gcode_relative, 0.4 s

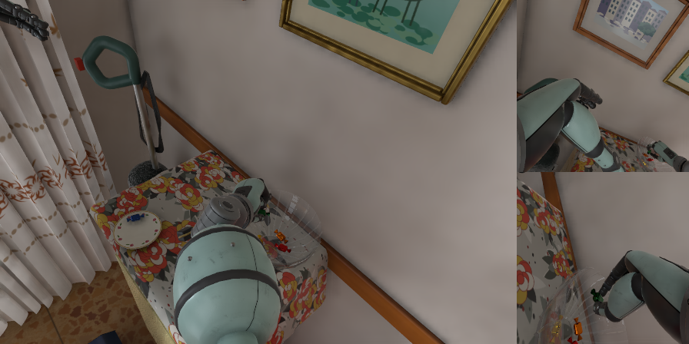R 691 -119 994, 49 -18 -85, 69 68 26, 3, tips 15 35 124, 16 61 125, 7 45 63, -10 43 55. L 435 286 1282, 35 -79 -50, -92 -40 -1, 96, tips 15 12 123, 21 -106 124, 4 -106 125, -13 -107 122. Camera 363 -388 1527, 54 47 -70, 73 -68 10

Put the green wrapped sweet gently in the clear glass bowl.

T1 G91 G1 X13.4 Y-5.0 Z-45.5 A0.0 B0.0 C0.0 S0.0
